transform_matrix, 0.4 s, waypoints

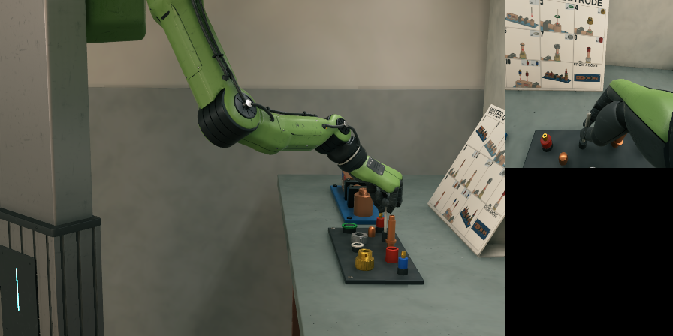R 471 -436 87, 39 16 -91, 38 -92 0, 0, tips 15 38 124, 16 54 125, 6 44 69, -10 40 61. Base. Camera -1022 -1411 560, 72 66 -22, 68 -74 1
matrix: 0.837 0.382 0.393 0.471 0.346 -0.924 0.161 -0.436 0.424 0.002 -0.905 0.087; gripper: 0.000; thumb: 0.015 0.038 0.124; index: 0.016 0.054 0.125; middle: 0.006 0.044 0.069; ring: -0.010 0.040 0.061
base: 0.000 0.000 0.000

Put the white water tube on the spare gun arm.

matrix: 0.823 0.408 0.394 0.470 0.378 -0.913 0.156 -0.435 0.423 0.021 -0.906 0.097; thumb: 0.016 0.047 0.121; index: 0.017 0.046 0.122; middle: 0.006 0.044 0.066; ring: -0.010 0.041 0.058
base: 0.000 0.000 -0.001
